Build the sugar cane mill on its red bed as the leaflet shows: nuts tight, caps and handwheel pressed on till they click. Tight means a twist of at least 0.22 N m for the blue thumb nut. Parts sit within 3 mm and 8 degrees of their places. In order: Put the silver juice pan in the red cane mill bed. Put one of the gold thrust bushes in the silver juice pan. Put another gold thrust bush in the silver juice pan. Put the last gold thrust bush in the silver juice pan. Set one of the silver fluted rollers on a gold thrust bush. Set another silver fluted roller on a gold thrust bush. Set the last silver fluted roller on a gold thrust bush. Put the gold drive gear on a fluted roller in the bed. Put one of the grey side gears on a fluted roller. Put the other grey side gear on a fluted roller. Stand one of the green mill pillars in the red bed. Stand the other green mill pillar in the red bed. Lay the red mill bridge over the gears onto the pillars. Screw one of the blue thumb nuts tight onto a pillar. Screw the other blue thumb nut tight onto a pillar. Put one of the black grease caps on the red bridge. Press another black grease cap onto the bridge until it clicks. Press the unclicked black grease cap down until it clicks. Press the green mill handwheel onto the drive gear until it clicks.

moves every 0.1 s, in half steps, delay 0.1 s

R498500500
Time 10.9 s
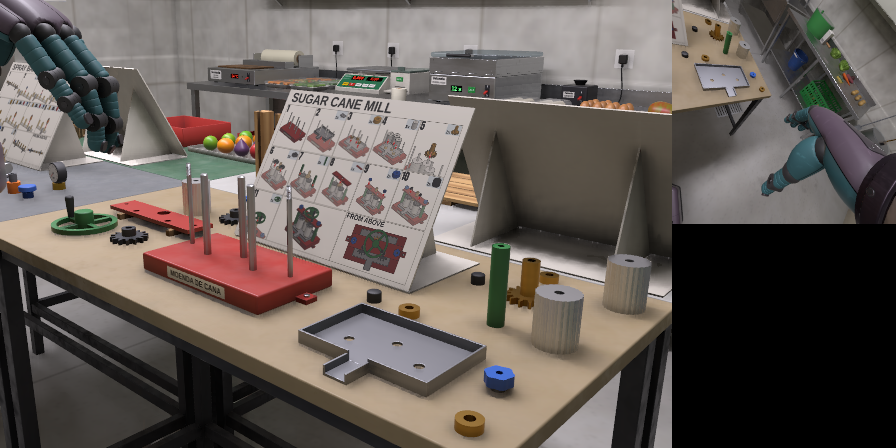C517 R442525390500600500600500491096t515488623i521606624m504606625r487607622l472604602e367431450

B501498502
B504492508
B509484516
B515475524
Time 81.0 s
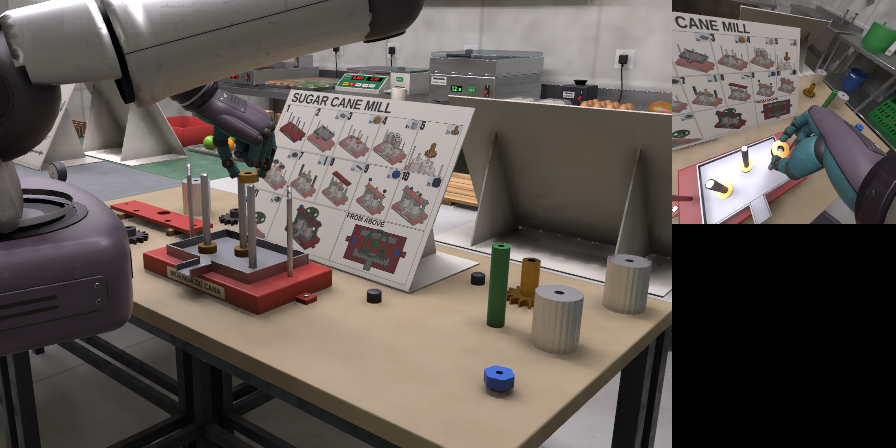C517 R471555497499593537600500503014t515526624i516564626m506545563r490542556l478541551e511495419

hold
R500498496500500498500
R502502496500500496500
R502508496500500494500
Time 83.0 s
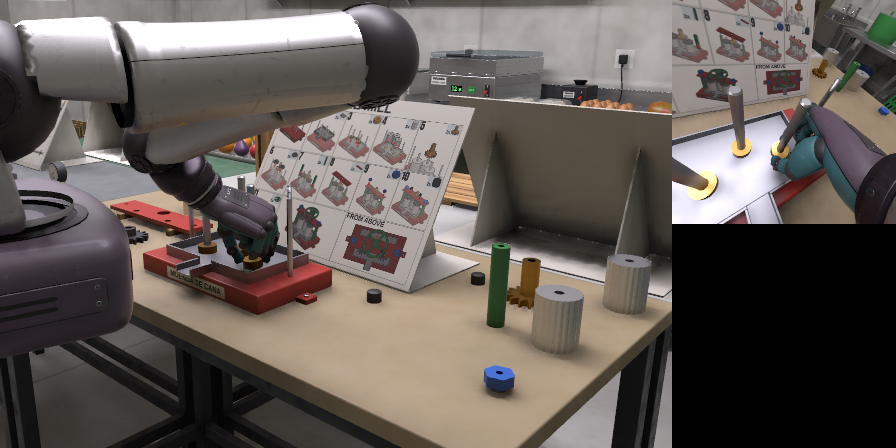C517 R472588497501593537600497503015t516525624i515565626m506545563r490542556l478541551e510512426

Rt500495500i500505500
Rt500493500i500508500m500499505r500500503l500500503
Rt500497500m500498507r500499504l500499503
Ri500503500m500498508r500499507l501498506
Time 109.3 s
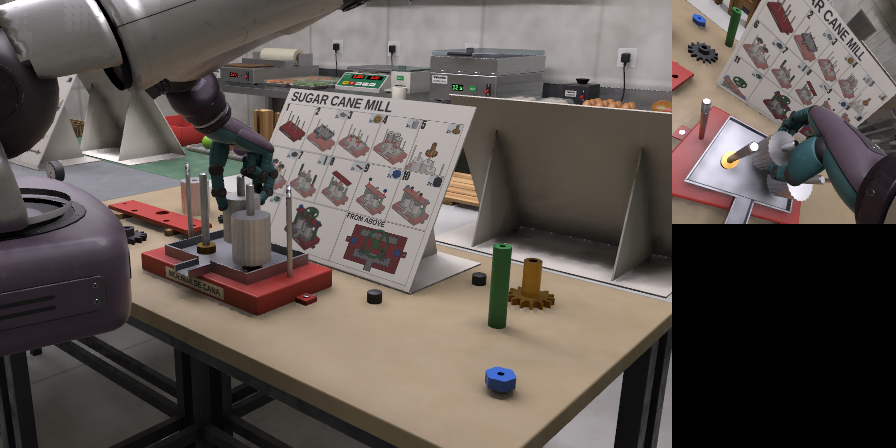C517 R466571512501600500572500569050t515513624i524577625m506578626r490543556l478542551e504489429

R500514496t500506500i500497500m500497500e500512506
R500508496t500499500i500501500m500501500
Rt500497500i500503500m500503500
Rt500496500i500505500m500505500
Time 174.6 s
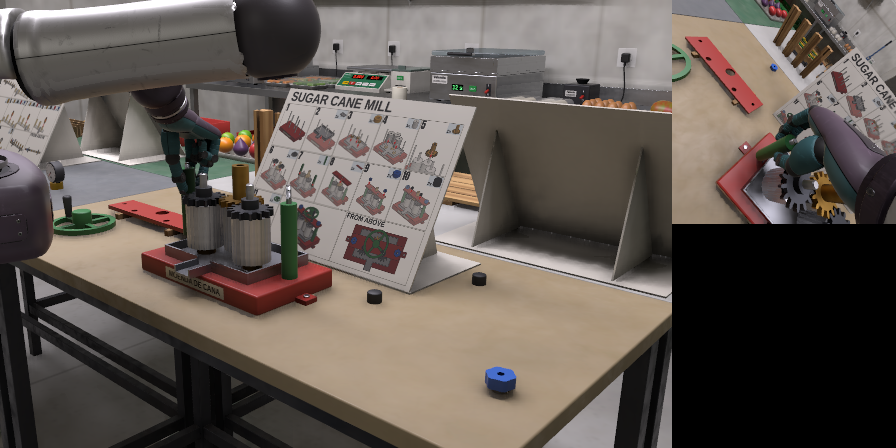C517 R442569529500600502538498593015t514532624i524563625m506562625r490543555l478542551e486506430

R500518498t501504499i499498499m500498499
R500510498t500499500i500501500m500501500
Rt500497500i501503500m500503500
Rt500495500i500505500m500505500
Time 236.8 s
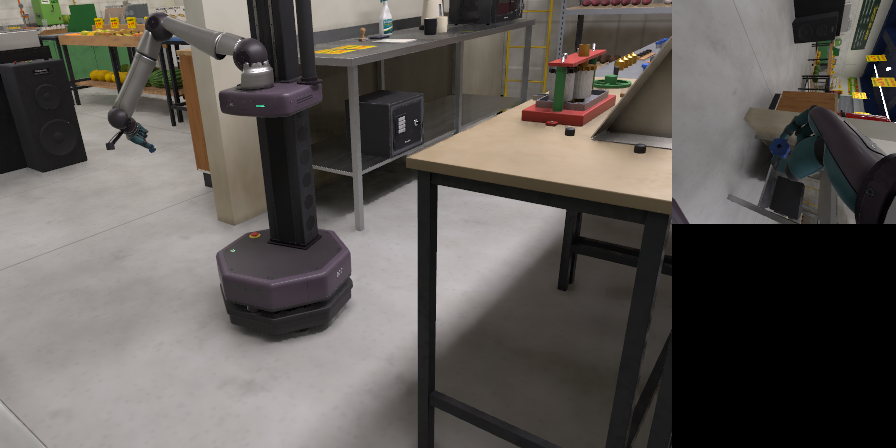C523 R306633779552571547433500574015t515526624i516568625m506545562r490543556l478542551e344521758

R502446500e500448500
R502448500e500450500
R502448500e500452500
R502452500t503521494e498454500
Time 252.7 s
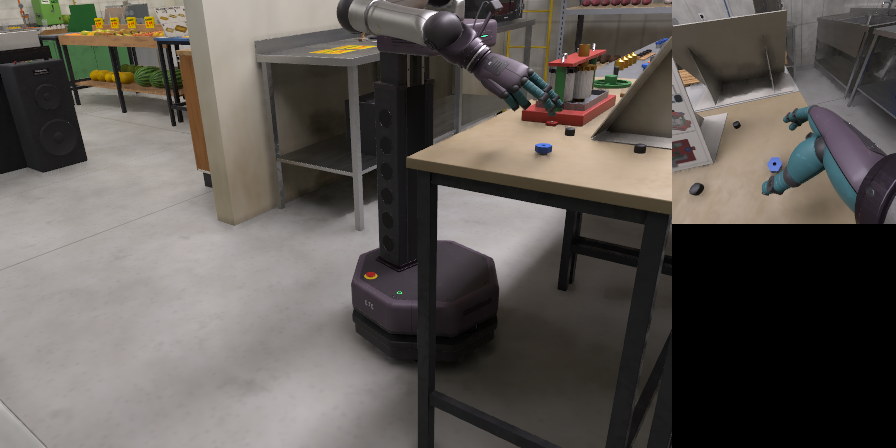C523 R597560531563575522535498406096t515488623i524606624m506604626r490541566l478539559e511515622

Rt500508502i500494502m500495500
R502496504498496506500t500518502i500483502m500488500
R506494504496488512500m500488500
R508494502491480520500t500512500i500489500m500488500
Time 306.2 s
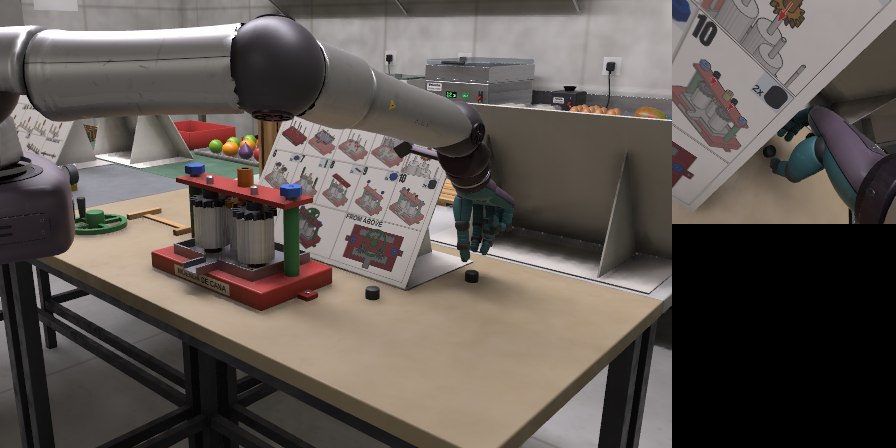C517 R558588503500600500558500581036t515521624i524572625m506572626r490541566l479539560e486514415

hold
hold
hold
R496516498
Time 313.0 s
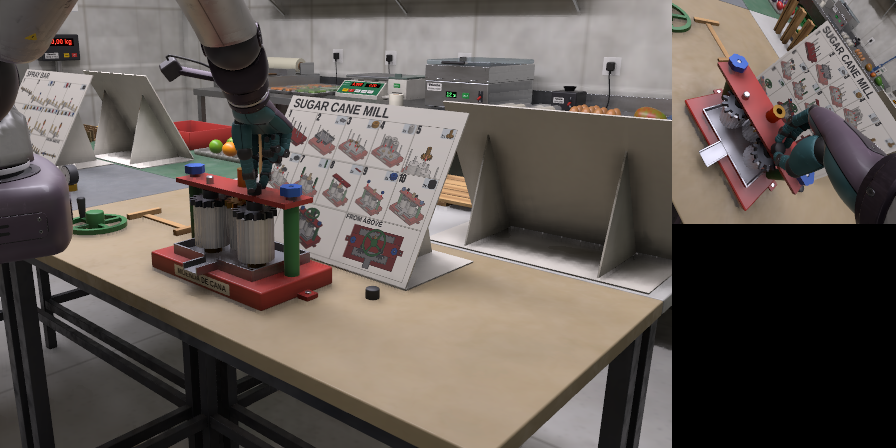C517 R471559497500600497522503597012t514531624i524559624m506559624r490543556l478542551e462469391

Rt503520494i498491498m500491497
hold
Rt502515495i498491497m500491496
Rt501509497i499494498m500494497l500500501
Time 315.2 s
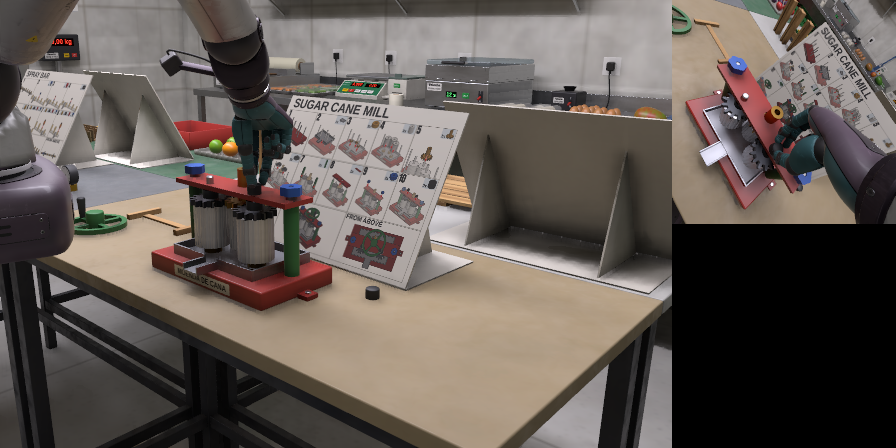C517 R472557497500600497523503597008t515535624i524558625m506558626r490541561l479540555e462470390

Rt500504499
Rt501506498m500495498
R498502498t501506498i499496499
R498506498t501507498m500494498
R498512498t501507498m500494497r500500499l500501499
R498518498t501508498i499495498m500494497
R496522498t501509497m500493497r500501498
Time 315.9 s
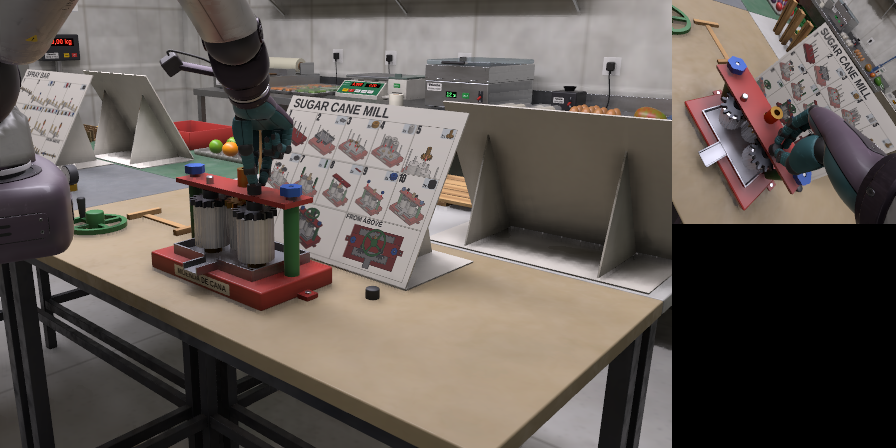C517 R472557498500600497523502597005t515537623i523556625m506557625r490541560l478540555e462470390

R496526498498500500500t501510497i499495498l501500499
R498528496t502511496i499495498m500493497r500501498l501500498
Rt502513496i499494498m500492497l500501498
hold
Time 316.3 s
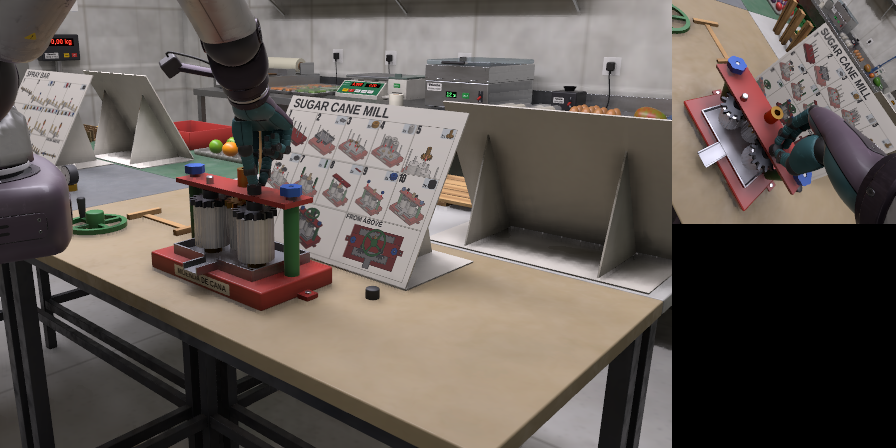C517 R472557498501600497523502597005t515536623i523556624m506557625r490542558l479541553e462469391

Rt502515495i499493498m499491496r500501499
hold
Rt503516495r500501498l500500499
R498524496
R498514496
R498506496
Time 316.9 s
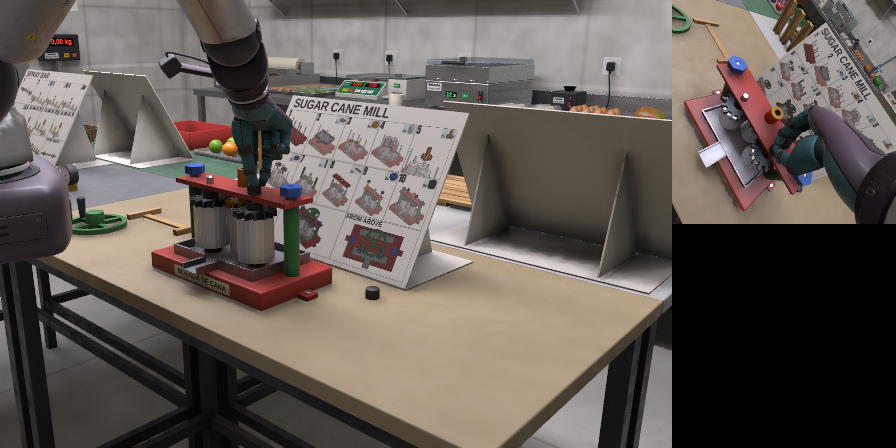C517 R472557498501600497523503597004t514537623i524555624m506557625r490543556l478541551e462469391

R498504496
hold
hold
Rt502513496i498494498m500491496
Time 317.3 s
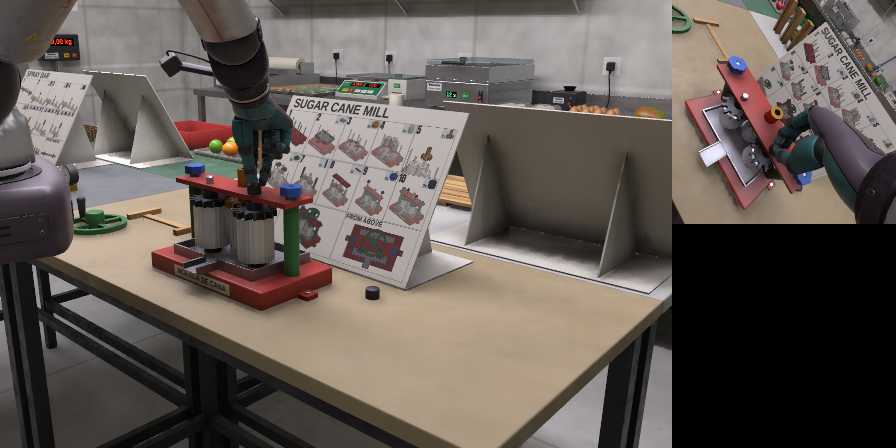C517 R472557497500600497523503597004t514538623i523556625m506558626r490543556l478541551e461469391

Rt502512496
Rt502511496i498495498m500492496
R498504498t502509497i499495498m500493497
Rt502508497i499496498
R498502498
hold
Rt502510496i499494498m500492496
Rt502512496m500491496
Rt502513495i499493498
Rt502514495m499491495
Rt502513496
Rt502512496i498494498m499491496
R496500498t502511496m500492496
Rt502510496i499495498
Rt502509497i499496498m500493497
Rt501508498m500494497
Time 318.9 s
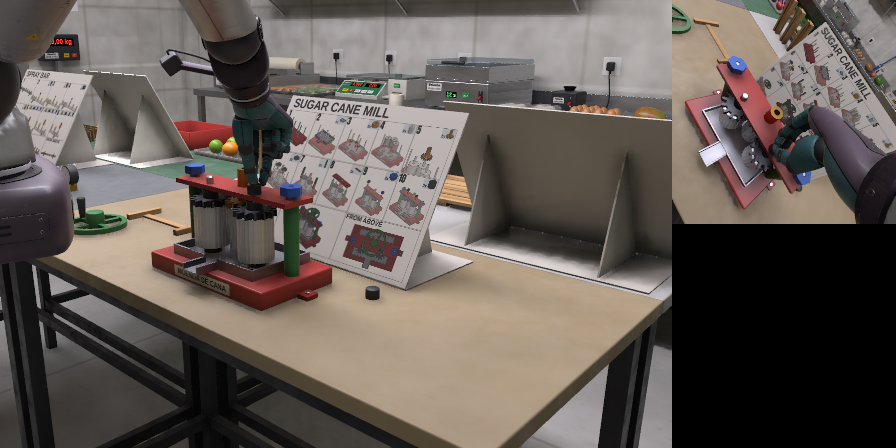C517 R472557497500600497523503597004t515538623i523556624m506558626r490543556l478541551e461469391

hold
Rt501509497m500493497
hold
Rt501507497m500493497
R498500498i499496499
hold
Rt502509497i499495498m500493496
Rt502510497i499494498m500492496
hold
Rt501504499i499497499m500495497
Rt500502500i499498500m500496498r500499502l501500501
Rr500499503l501499502
R496506500r500499503
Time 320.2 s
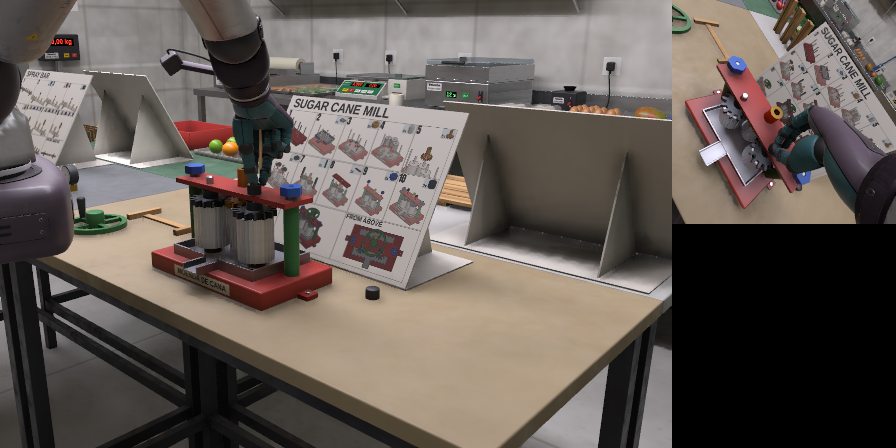C517 R472557497500600496523503597004t515538623i523556625m506558626r490542558l478541552e461469391

R496512500i500498499l501499502
R496518498t501502499e508508504
R496524498t501503499m500496498r500500499l500501500
R496528496l500501499
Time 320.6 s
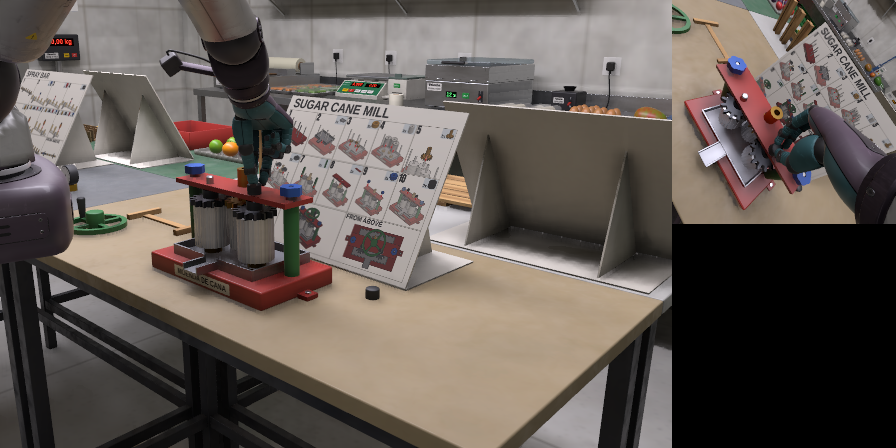C517 R472557498500600497523503597004t514537623i523555624m506557625r490542559l479540554e462469391

R498532496t502507498i499498499m500495498r500501498l500501498
Rt502508497i499497499
Rt502509497m500494497
Rt502510497i499496499
R498530496t502512497m500493497
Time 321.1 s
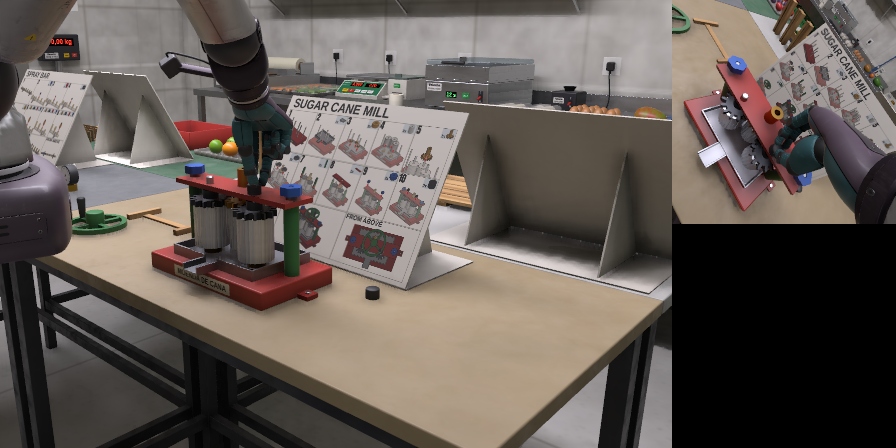C517 R472557498501600497523502597004t514536623i523555624m506557625r490543557l479541552e462469391

Rt503513497i499495499
Rt503514496m500492497
R498524496
R498510496t503516495i499494498m500491496r499500499
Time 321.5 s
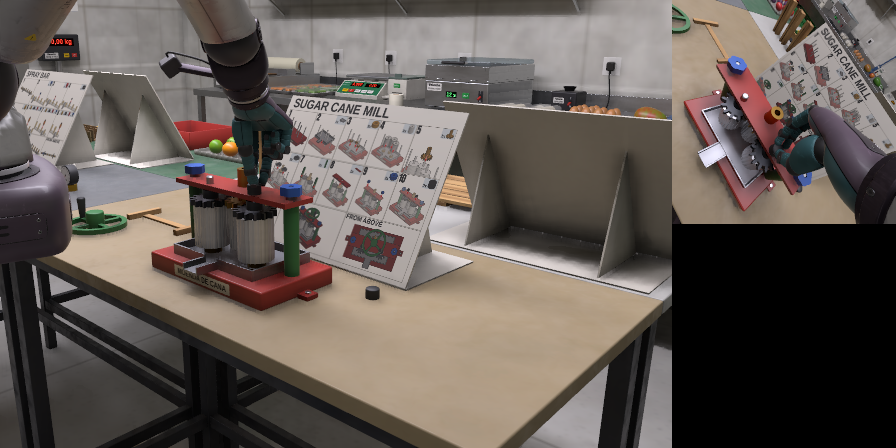C517 R472557498501600497523502597004t514536623i523555624m506557625r490543557l479541552e462469391

R498504496
hold
R496504496
Rt503513496i498495498m499491496r500501499l500501499
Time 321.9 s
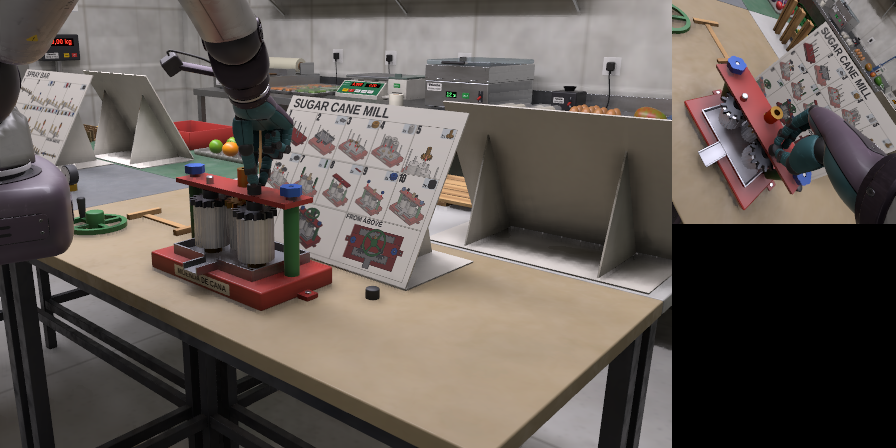C517 R472557497500600497523503597004t514538623i524555625m507558626r489543557l478541552e462469391

Rt502511496m499492496
Rt502509497i499496499m499493497
Rt502507498i499497499m500494497
R498504498
hold
R498502498t502506498i500497499
hold
hold
hold
hold
R496500498t502507498
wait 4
R498498498
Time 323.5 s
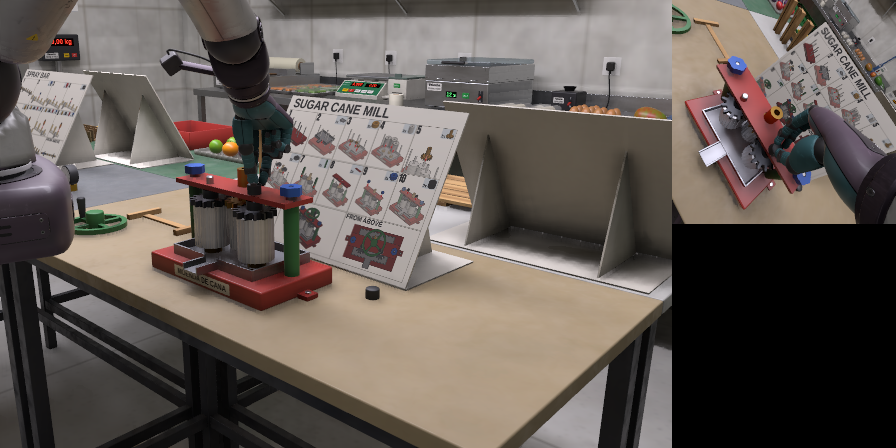C517 R472557497500600497523503597004t514538623i524556625m506558626r490543556l478542551e461469391

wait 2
Rt501502500i499499500m500496498
Rr500499501l501499501
Rt501502499r500499502l501499502
R496502498i500498499m500495497r500499502
R496508498t501503499
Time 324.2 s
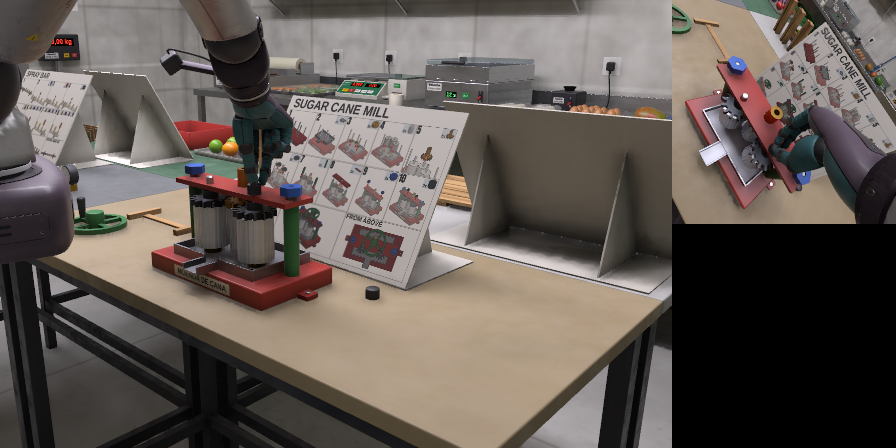C517 R472557497500600497523503597004t514538623i523556625m506558626r490542558l478541553e461469390

R496512498r500500499l500500499
R496516498t501502500r500500499
R496522498t501504499r500500501l500500501
R496526496t502505498
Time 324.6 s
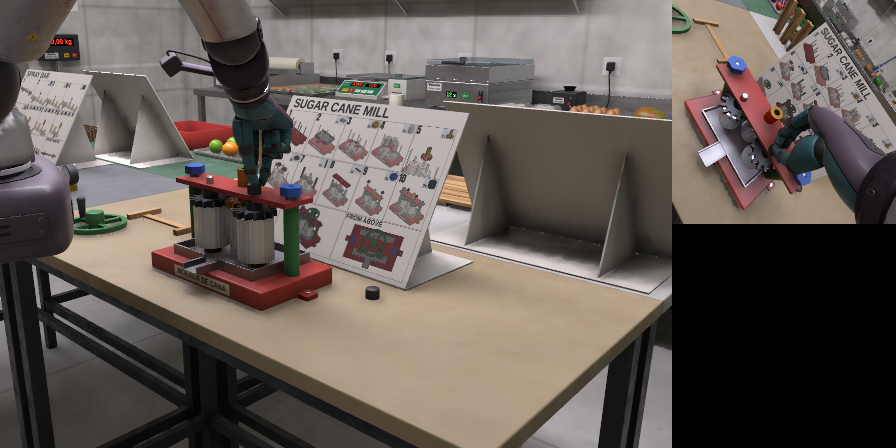C517 R472557498500600497523503597004t514537623i524555624m506557625r490542558l478541552e462469391

R496530496t502507498i499498499m499495498
R498534496t502508498m499494498
R498534496t503509498i499497499
Rt503510497r500500499l501500499
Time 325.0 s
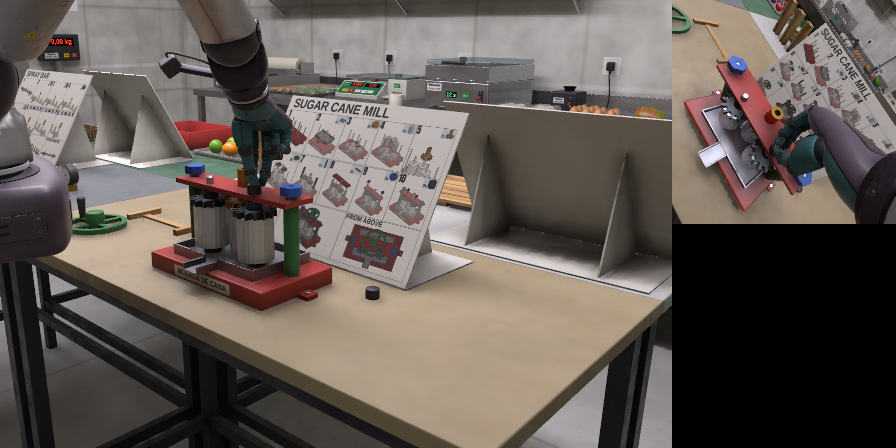C517 R472557498501600497522502597004t513537623i523555624m506557625r490542559l478541554e462468392

Rt503511497i499496499m500493497
Rt503513497i499495499m500492497
Rt504514496r500500499
hold
R498532494t504516495i499494498m500491496r500501498l500500499
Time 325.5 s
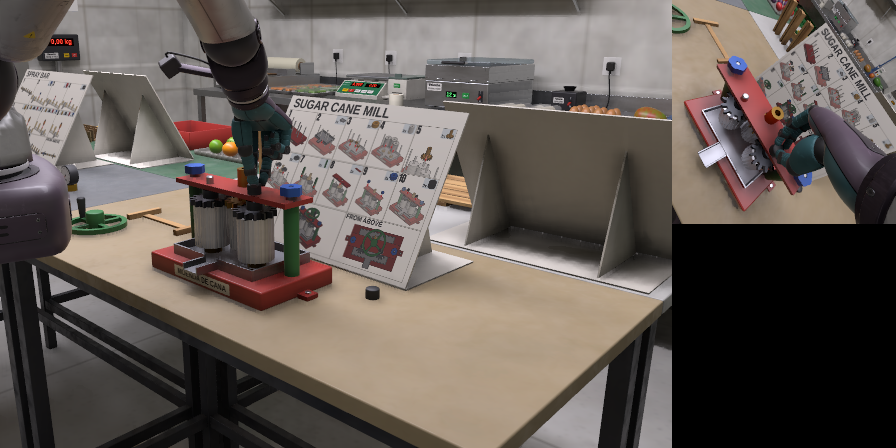C517 R472557498501600497522502597004t513536623i523554624m506557625r490542558l479541553e462468392

R498518494e506510496
R498506494
R498504496
R498504496
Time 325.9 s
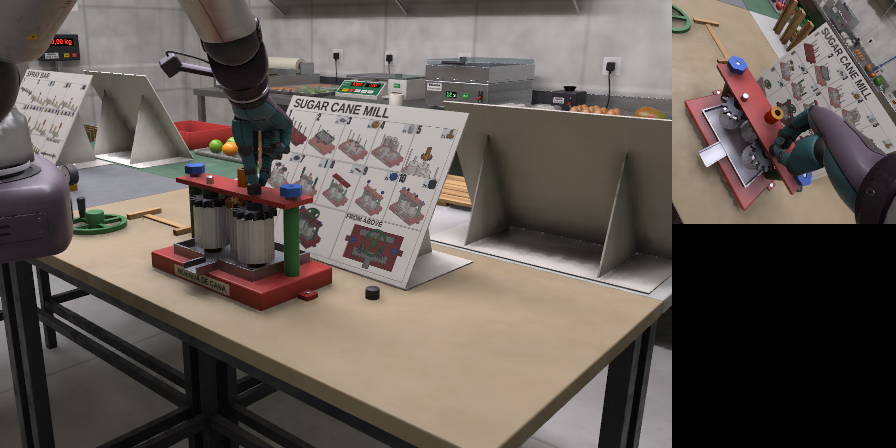C517 R472557498500600497523503597004t513537623i523555624m506557626r490543556l478541552e462469391

hold
Rt503513496i499495498m500492496l500501499
Rt503511496
Rt503510497i499496499m500493497
Rt503508498i499497499
R498502498
Rt502507498m500494497
Rt502506498i499497499
Rt502505498i499498499
Rm499495497
hold
Rt502508498i499496499m499494497
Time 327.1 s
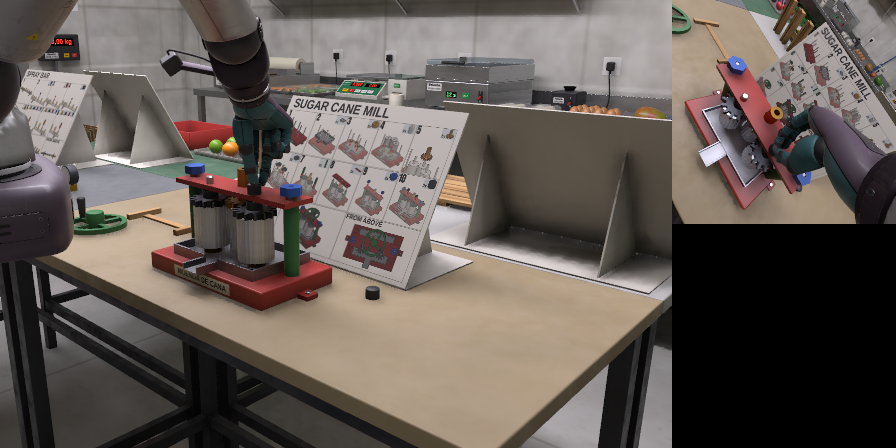C517 R472557497500600497522503597004t514538623i523555625m506558626r490543556l478542551e462469391

Rt503513496i499494498m500491496
R498502496t503514495
R498500496t503513495
Rt503511496i499495498m500492496
Rt502510496
Rt502509497i499496498m499493496
Rt502508498m499493497
Ri499496499
Rt502509497i499495499
hold
R498500498t502507497i499496498
Rt502505498i499497499m500494497
Rt502503499i499498499m500495497
Rr500500501l501499501
Rt502504499r500499501
Rt502505499i499497499m500494497
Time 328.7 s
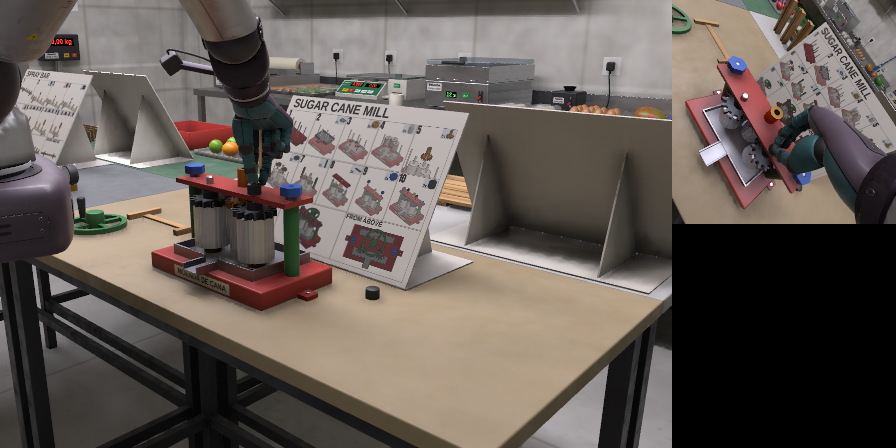C517 R472557497500600497522503597004t514538623i523556625m506558626r490542557l478541552e462469390

Rt502506498i499496499m500493497l500500501
R498496498t502507498
R502484498t502508497i499495498m500492496
R510470496500502500500
R538460488502508500500t501501499i500499499m500497497r500500502l501499501
R566464478502514500500t500487502i501511501m500512501l501498503
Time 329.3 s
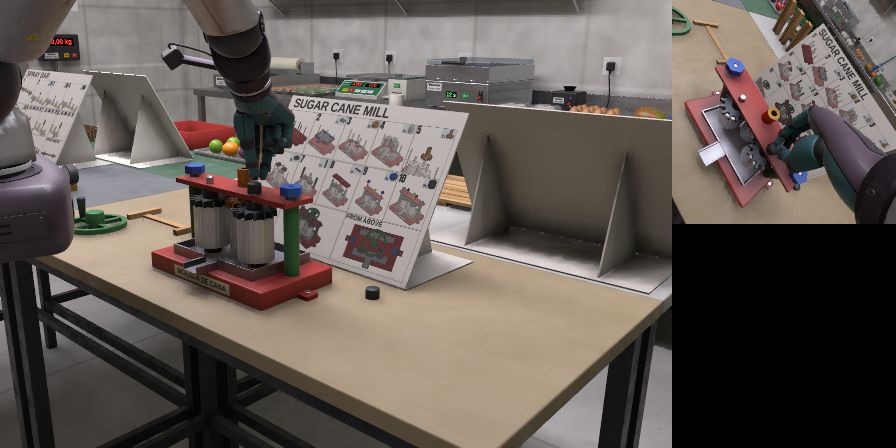C517 R474553497500600496524503597000t515543621i523554624m506553623r490542558l478541553e460469389

R596480472502520500500t500479503i502518502m500519502r500500505l501498506e498526472
R612498468502520500500t500481503i500516502r500499503e508536476
R618516466504522498500i500509501r500499503l500500504e514542482
R618528466504522498500r500500502
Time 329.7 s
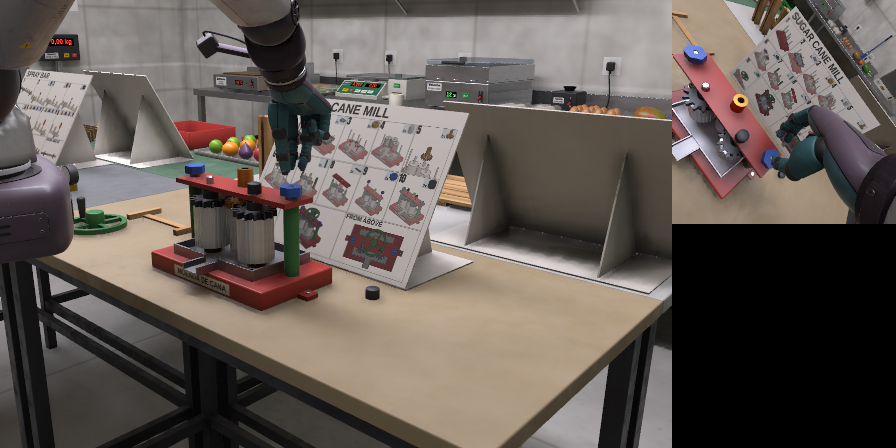C517 R491552492499600498535502594034t515523625i524572626m506571625r490541562l479539558e461474384

R612544468502524498500m500501500r500500502
R604560470502524498500i500500499r500500502
R588582474502518498500e532544510
R570598478r500499501e536558508
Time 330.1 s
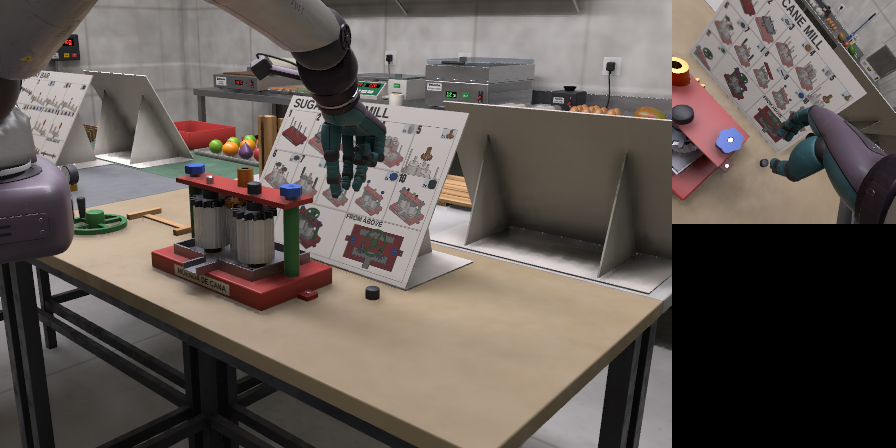C517 R510561487499600500547501588036t515521625i524572625m506572625r490541565l479539559e465481385

R546608486r500499501e536562510
R528610492500502498500e534556514
R512600496r500500501e528546516
R502584498e524536518
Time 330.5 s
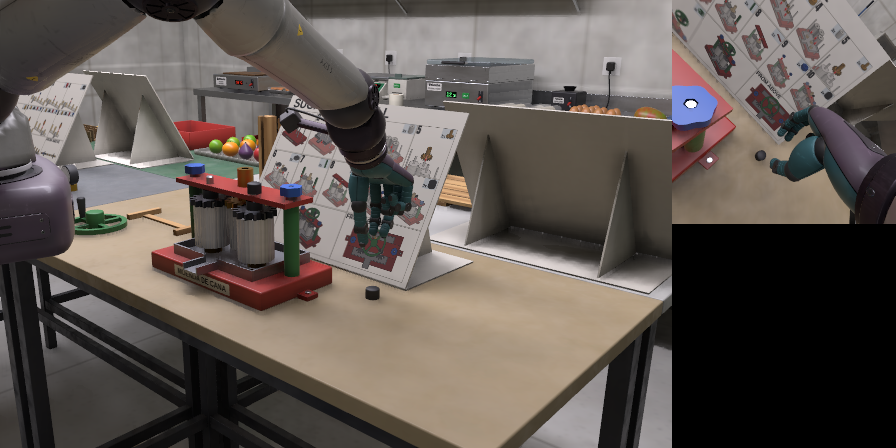C517 R516579485500600500548500587036t515521625i524572625m506572625r490540566l479539559e471491387

R498562498e516526512
R496542500
R498522500
hold
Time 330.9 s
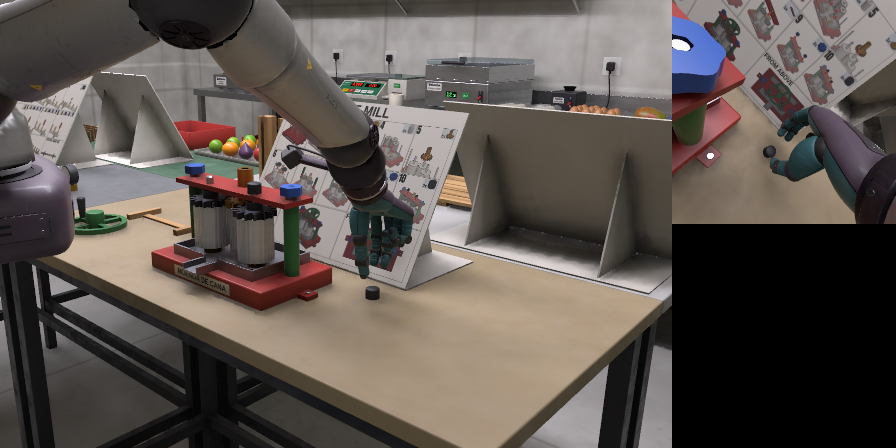C517 R516588485500600500549500587036t515521625i524572625m506572625r490540566l479539559e473494388

hold
hold
R498516498
R498534498
R496544498
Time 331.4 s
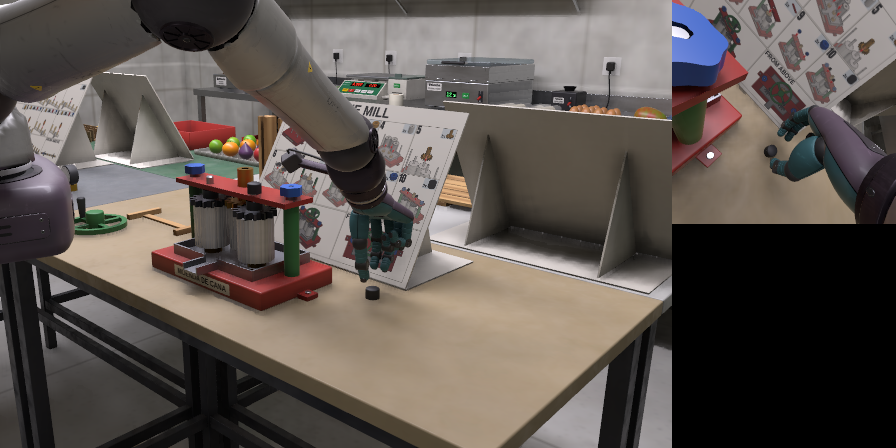C517 R516590485500600500549500587036t515521625i524572625m506572625r490540566l479539559e474495389

R498538500t500507499i500495500m500494500
R496526500t500513499i500489500m500488500
Rt500512500i500489500m500488500
R498504498t500510500i500490500m500493500
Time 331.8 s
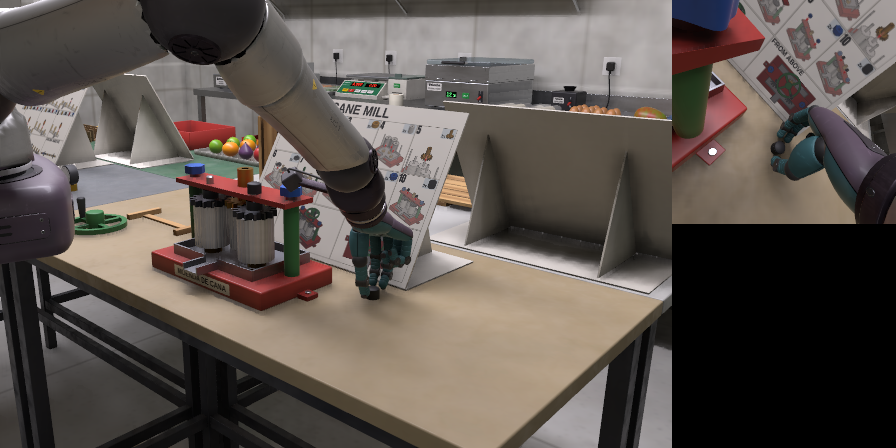C517 R516596485500600500549500587020t515529624i524565625m506564625r490540566l479539559e475498390

Rt500502499i499500500m500499499r500500499
Rt501509496i499499498m499496497r500500497l500500498
Rt501516494i498495497m499493496
R498500500t501513495r500500497l501500497
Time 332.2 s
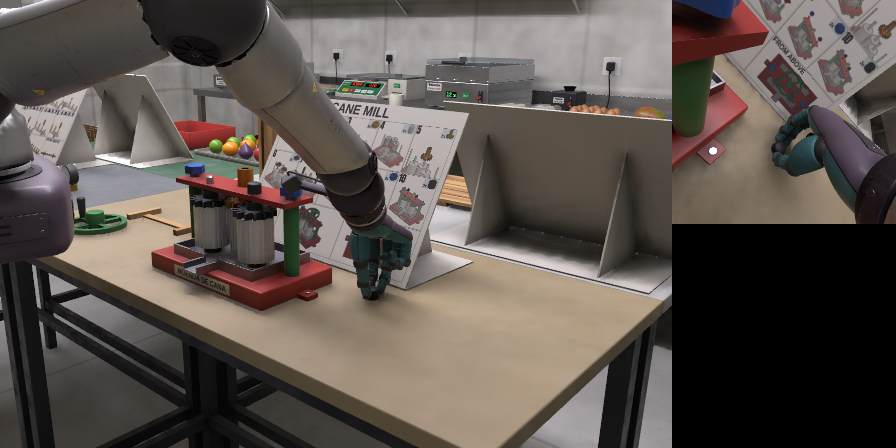C517 R516596484500600500549500587015t516532624i524563625m506562625r490540564l479539558e475498390

Rt501513496i499493498m500492497r500500497
R498492500t500512496r500500497l501501498e498504494
R498482500t500509498i499494499m500494498r500500497l501501498
R498460500t500510497i499495499r500500497l500500498
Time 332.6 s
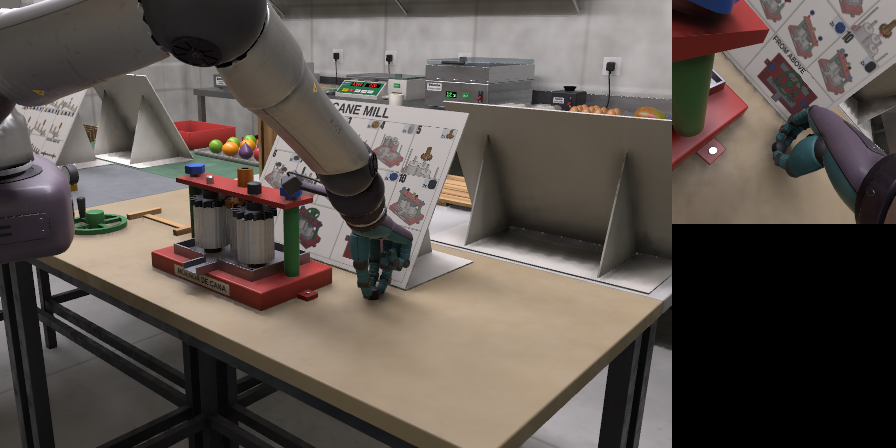C517 R516596484500600500549500587014t516533623i524562624m506562625r490540561l479540555e475498390

R498434500l500500498
R498406500r500501497l500500498e476458482
R498386500e470454476
R494372502e468450480
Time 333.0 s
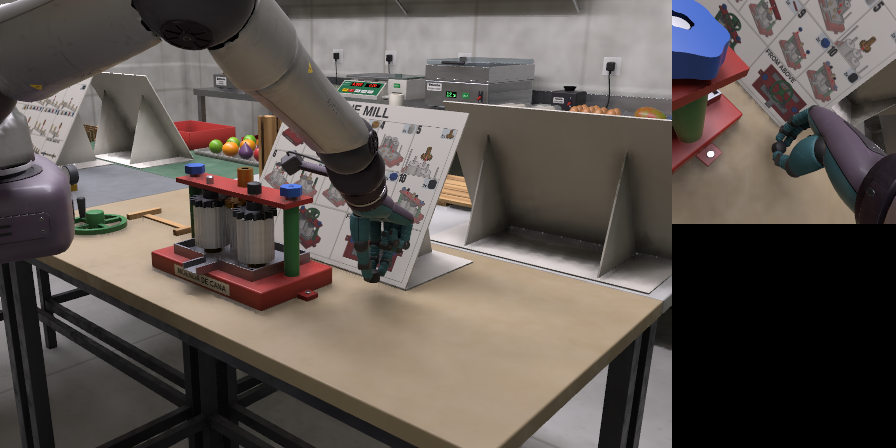C517 R517585484500600500549500587015t516532624i523562625m506562625r491541558l479540553e471491387

R488366506t499511497r499501499l500501499e466442484
R472370512e464436490
R450378522t500513496i499494498m500493497r499501499l500501499e462430500
R424398532500502502500t500515495i499493498m500492497r500501499l500501499e460420510
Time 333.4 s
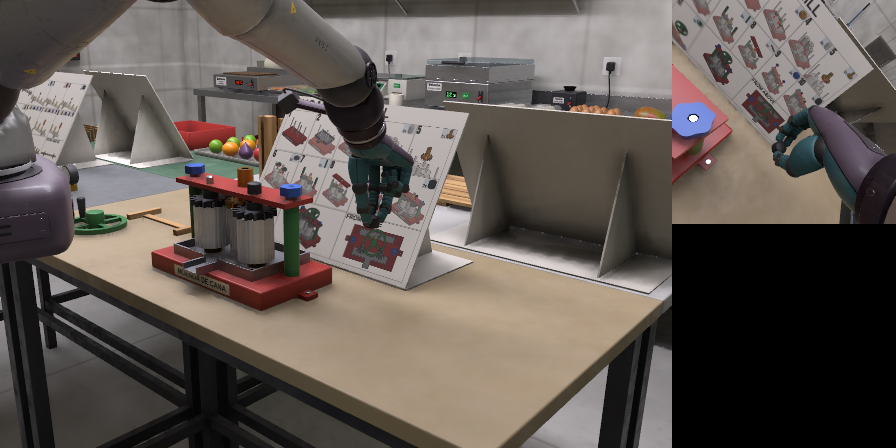C517 R514563485501600500549500587015t515533624i523562625m506562625r490542557l479541552e465481385

R404422544500504502500t501516495i499492498m500491497e460412526
R388448552500506500500t501517494e462408540
R380470556m500490496r500501500
R374484556500504500500
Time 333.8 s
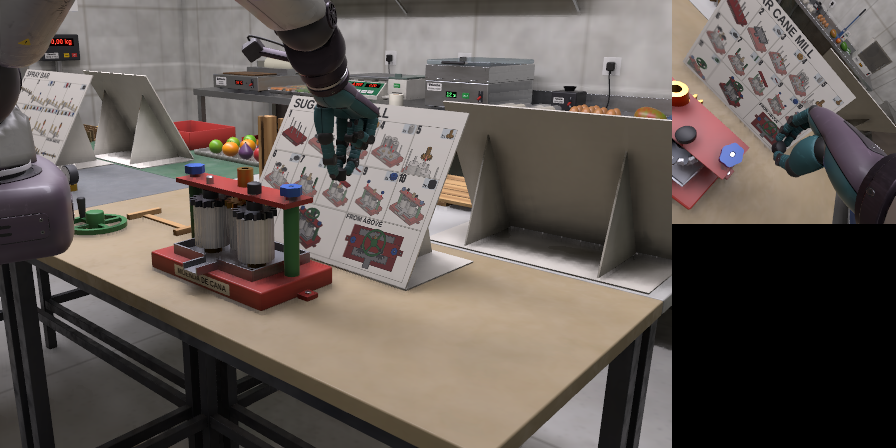C517 R499550493500600500551500586014t515533623i524562625m506562625r490542556l478542551e458465391

R372490556500504502500e458412574
R372490556500506502500e456416582
R374490556e454424584
R376494556500504500500e456432588
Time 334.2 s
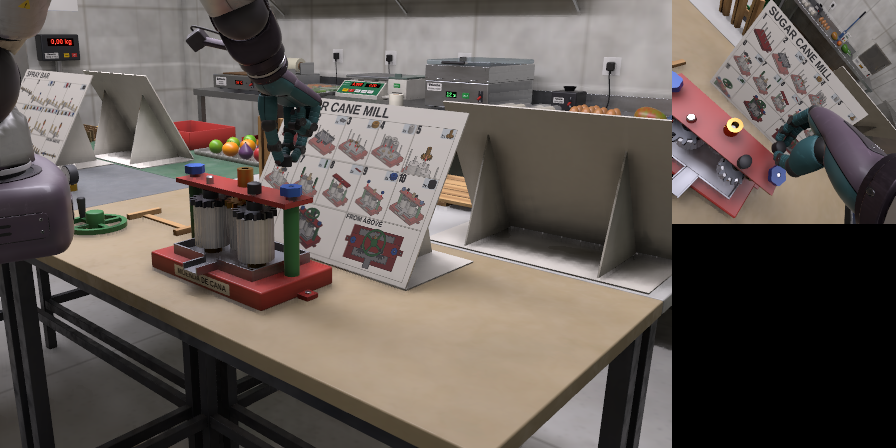C517 R477548503500600500553500585014t515533623i524562625m506562625r490543556l478542551e451450404

R378500556502504500500e462446588
R388512550502504500500e476462586
R406524540e494480580
R432532528500504502500e512498566
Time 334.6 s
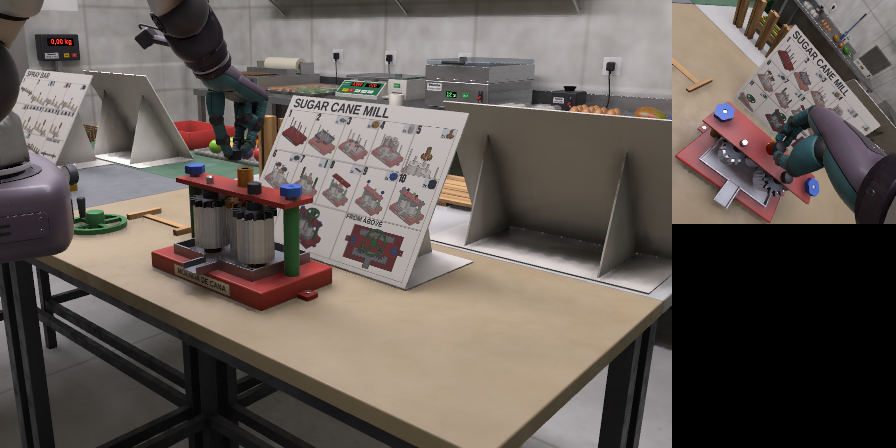C517 R458549512501600500555500584014t515533623i524562625m506562625r490543556l478542551e446443419

R460534516
R480528508
hold
hold
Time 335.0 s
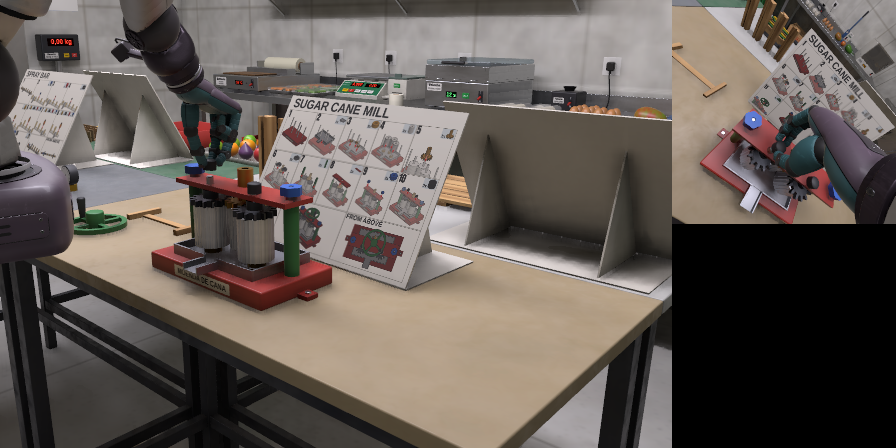C517 R451554515500600500556500583014t515533623i524562625m506562625r490543556l478542551e450444425

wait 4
R500500496
hold
hold
hold
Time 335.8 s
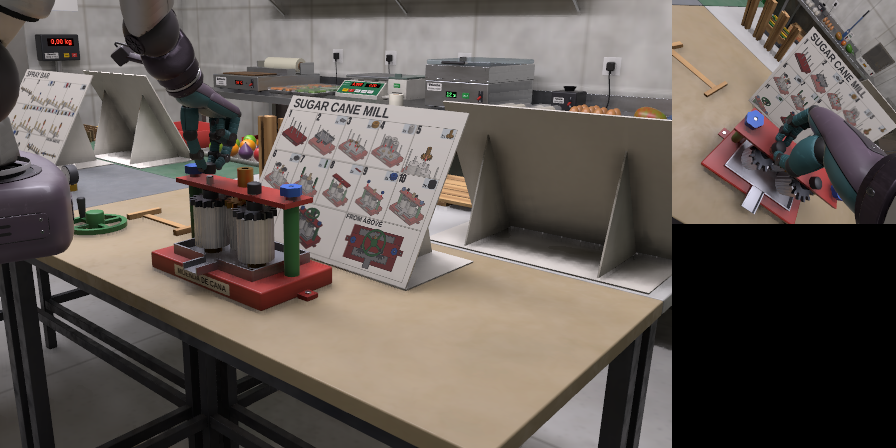C517 R451555515500600500556500583014t515533623i524562625m506562625r490543556l478542551e450445425

R500500496i499491497
R500502496
R500506496
R500510496
R498512498
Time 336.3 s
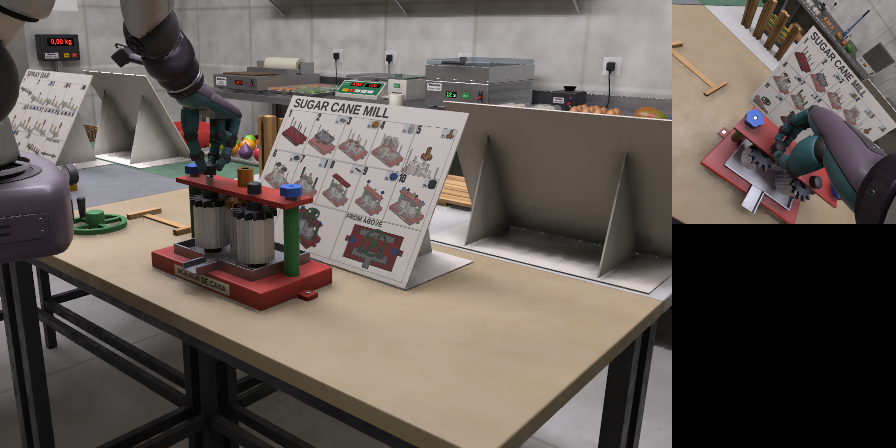C517 R451555515500600500556500583013t515533623i524561625m506562625r490543556l478542551e451445425

R498512498
R498508498
hold
hold
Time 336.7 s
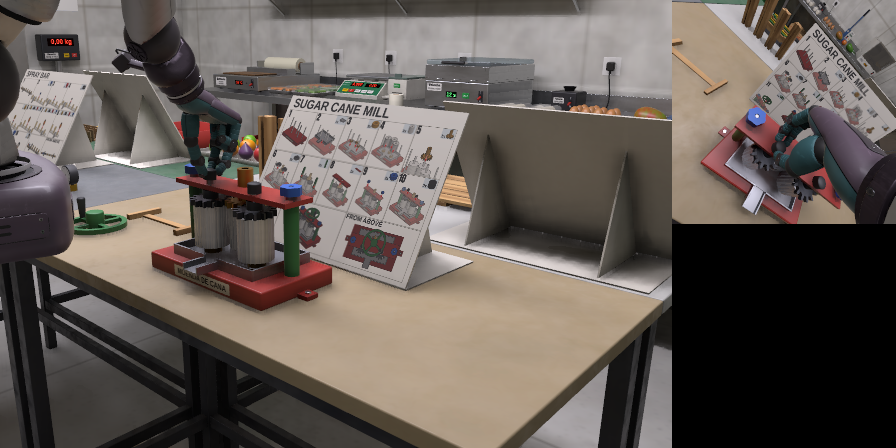C517 R451557515500600500556500583013t515533623i524561625m506562625r490543556l478542551e453446426

hold
R498506498
R498512498
R498518498
